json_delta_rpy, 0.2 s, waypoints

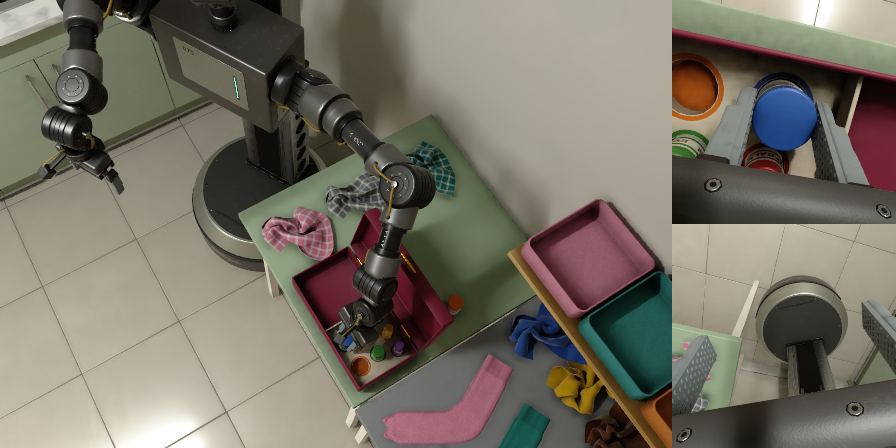R 540 -17 405, 0 0 -100, 0 -100 0, 110. L 486 632 52, 26 -14 -95, -48 -88 0, 41. Base. Camera 889 772 1753, -36 -18 -91, -51 86 3

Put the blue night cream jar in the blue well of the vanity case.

{"right": {"position": {"x": -0.1, "y": -0.2, "z": 0.0}}, "left": {"position": {"x": -0.3, "y": -0.7, "z": -0.3}, "rotation": {"roll": 0.0, "pitch": 0.0, "yaw": 0.5}, "grip": 0.50}, "base": {"forward": 0.0, "left": -0.1, "turn_left": 0.0}}
